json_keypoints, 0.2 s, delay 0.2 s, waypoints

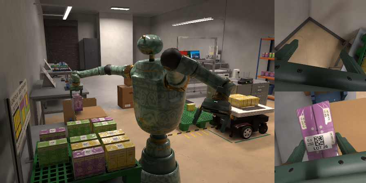R 342 -759 389, -4 -33 -94, -99 12 0, 75. L 220 557 515, 74 16 -66, 21 -98 0, 110. Base. Camera 920 1043 838, -56 -80 -22, -82 57 0
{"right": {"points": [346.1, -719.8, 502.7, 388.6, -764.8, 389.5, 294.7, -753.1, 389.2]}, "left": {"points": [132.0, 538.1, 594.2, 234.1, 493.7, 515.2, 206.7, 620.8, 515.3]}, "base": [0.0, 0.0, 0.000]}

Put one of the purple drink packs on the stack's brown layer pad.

{"right": {"points": [323.6, -768.4, 498.1, 354.9, -817.4, 385.3, 274.0, -799.2, 385.4]}, "left": {"points": [131.5, 539.9, 593.3, 233.6, 495.4, 514.4, 206.2, 622.5, 514.4]}, "base": [0.2, 0.3, 0.001]}
